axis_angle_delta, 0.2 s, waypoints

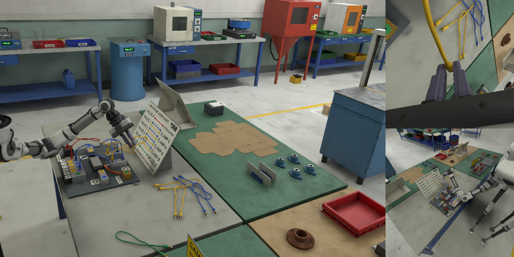R 781 149 226, 44 -48 -76, 80 -16 57, 12. Base. Camera 510 -1284 1003, 34 84 -43, 93 -35 5

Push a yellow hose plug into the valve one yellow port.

position: -0.8 1.4 0.9; rotation: 0.74 -0.62 -0.27 9.4; gripper: 0.0
base: 0.0 0.0 0.0
